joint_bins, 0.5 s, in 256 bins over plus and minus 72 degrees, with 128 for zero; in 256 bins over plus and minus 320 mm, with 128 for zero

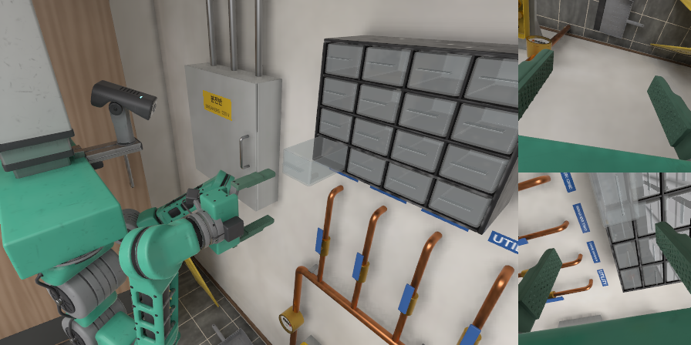R joints 66 -13 76 107 99 -104 114, 332 -440 1415, 100 0 0, 0 0 100, 103. L joints -30 12 59 47 105 165 135, 475 -38 973, 0 0 -100, 0 100 0, 104. Torso joints 583. Camera -10 -825 1755, 56 68 -48, 77 -64 0

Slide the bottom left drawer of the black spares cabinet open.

done
